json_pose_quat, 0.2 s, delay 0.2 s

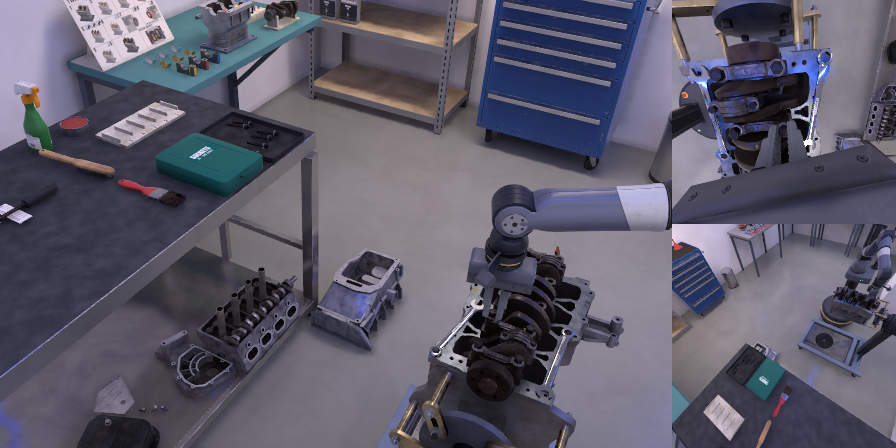R 626 186 1022, -1 0 -100, 98 19 -1, 13. Base. Camera 482 1103 1864, 37 -71 -60, -88 -47 2
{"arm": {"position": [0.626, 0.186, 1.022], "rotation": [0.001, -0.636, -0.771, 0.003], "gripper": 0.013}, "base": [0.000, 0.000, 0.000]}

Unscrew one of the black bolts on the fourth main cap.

{"arm": {"position": [0.627, 0.186, 1.023], "rotation": [0.000, -0.249, -0.968, 0.003], "gripper": 0.000}}
